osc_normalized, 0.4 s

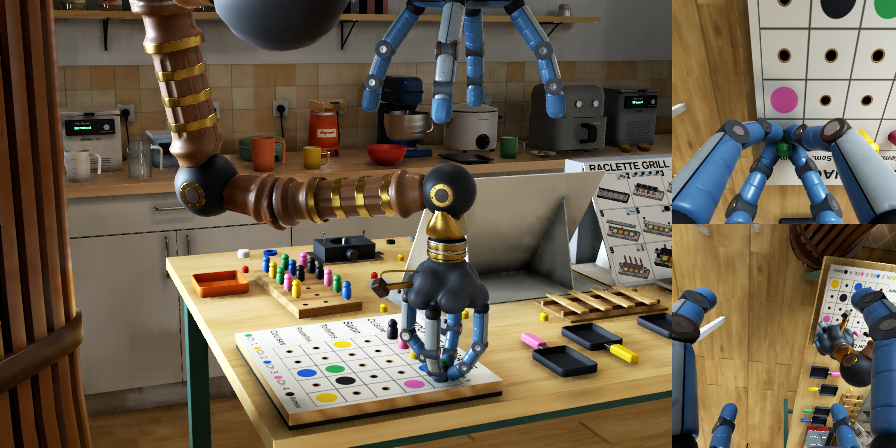R 580 92 477, 0 0 -100, 0 100 0, 195, tips 0 -110 179, 109 0 179, 0 109 179, -109 0 179. L 532 301 46, 0 0 -100, -99 11 0, 12, tips 0 15 177, 16 0 178, 0 -16 177, -16 0 178. Camera 748 -871 551, -31 92 -23, 95 32 0

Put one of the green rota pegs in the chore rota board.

[0.003, 0.000, -0.001, 0.000, 0.000, 0.000, -1.00, 0.000, 0.000, 0.000, 0.000, 0.000, 0.000, 0.000, 0.000, 0.000, 0.000, 0.000, 0.000, 0.003, 0.000, -0.001, 0.000, 0.000, 0.000, 0.83, 0.000, 0.162, 0.094, 0.230, -0.005, 0.155, 0.000, -0.223, 0.149, -0.230, 0.008, 0.155]
